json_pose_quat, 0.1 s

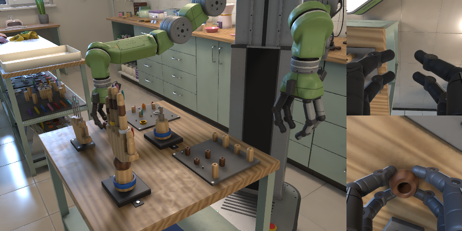R 448 -444 797, 0 0 -100, 2 100 0, 20, tips 19 -18 146, 18 18 146, -18 18 146, -18 -18 145. L 505 192 918, 0 -1 -100, 50 87 -1, 27, tips 19 22 147, 18 -22 147, -18 -22 147, -18 22 147. Base. Camera 1244 228 1269, -82 -41 -40, -43 90 -5
{"right": {"position": [0.448, -0.444, 0.797], "rotation": [0.000, 0.009, 1.000, 0.002], "gripper": 0.020, "thumb": [0.019, -0.018, 0.146], "index": [0.018, 0.018, 0.146], "middle": [-0.018, 0.018, 0.146], "ring": [-0.018, -0.018, 0.145]}, "left": {"position": [0.505, 0.192, 0.918], "rotation": [0.000, -0.258, -0.966, 0.003], "gripper": 0.027, "thumb": [0.019, 0.022, 0.147], "index": [0.018, -0.022, 0.147], "middle": [-0.018, -0.022, 0.147], "ring": [-0.018, 0.022, 0.147]}, "base": [0.000, 0.000, 0.000]}

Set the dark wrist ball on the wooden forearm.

{"right": {"position": [0.448, -0.437, 0.819], "gripper": 0.005, "thumb": [0.019, -0.008, 0.142], "index": [0.018, 0.003, 0.140], "middle": [-0.018, 0.003, 0.141], "ring": [-0.018, -0.004, 0.140]}, "left": {"thumb": [0.019, 0.021, 0.147], "middle": [-0.018, -0.022, 0.146], "ring": [-0.018, 0.021, 0.146]}}
